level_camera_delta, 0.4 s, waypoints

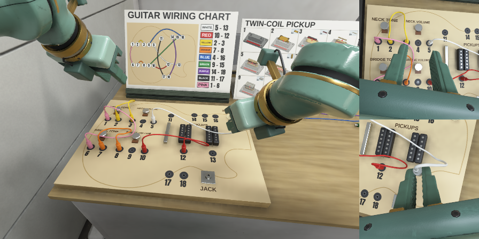R 125 267 290, -18 82 55, 95 0 31, 10. L -152 192 370, 17 79 59, 96 0 -27, 32. Base. Head 0 41. Camera 409, 0 66 75, 100 0 0

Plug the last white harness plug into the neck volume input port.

R483541487500516500490 L500500500 B500500500
